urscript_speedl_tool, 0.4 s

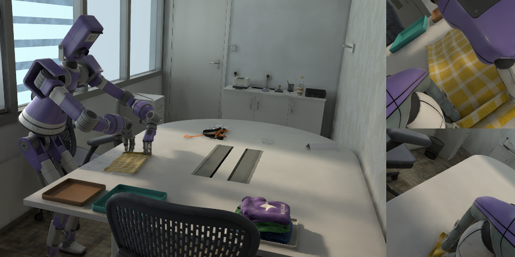R -362 763 2268, 0 100 0, 14 0 99, 6, tips 15 36 124, 21 55 127, 4 59 126, -13 58 123. L -242 761 2255, 0 100 0, 12 0 99, 6, tips 15 -37 125, 21 -57 127, 4 -58 126, -13 -58 122. Base. Camera 782, 1 26 97, 100 -6 0

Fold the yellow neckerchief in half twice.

speedl(in_tool([0.000, 0.020, -0.009, 0.00, 0.00, 0.00]), a=5) # right
rq_move(150) # right
set_thumb([0.000, -0.015, 0.000]) # right
set_index([-0.001, 0.014, 0.000]) # right
set_middle([0.000, 0.013, -0.004]) # right
set_ring([0.006, 0.004, -0.005]) # right
speedl(in_tool([0.000, 0.022, -0.007, 0.00, 0.00, 0.00]), a=5) # left
rq_move(151) # left
set_thumb([0.000, 0.015, -0.001]) # left
set_index([-0.001, -0.014, -0.002]) # left
set_middle([-0.001, -0.017, -0.003]) # left
set_ring([0.000, -0.016, -0.003]) # left
set_base([0.000, 0.000, 0.000])
